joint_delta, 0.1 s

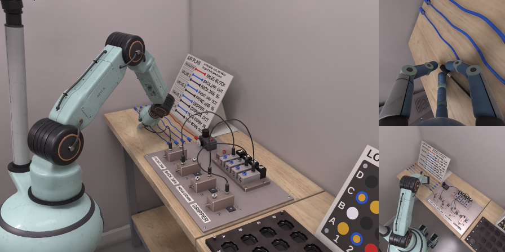R joints -20 43 98 -101 -45 -137, 457 379 11, -1 77 -63, -1 -64 -77, 19, tips 0 -18 146, 15 9 145, -15 9 147. Torso joints 255. Camera -279 -1015 755, 53 73 -44, 81 -59 -2

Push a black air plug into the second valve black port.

R501503496498499502501t500500500i501502502m500500500
